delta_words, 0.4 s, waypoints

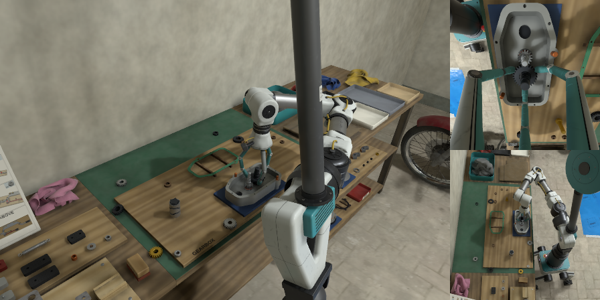R 142 804 1011, 0 100 0, -24 0 97, 49, tips 0 -31 199, 27 15 199, -27 16 199. Base. Camera 872, 2 56 83, 100 -3 0

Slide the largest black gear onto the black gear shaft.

R down 2 tipaway 1 close 15t500519495i476483491m524483492 B500499500
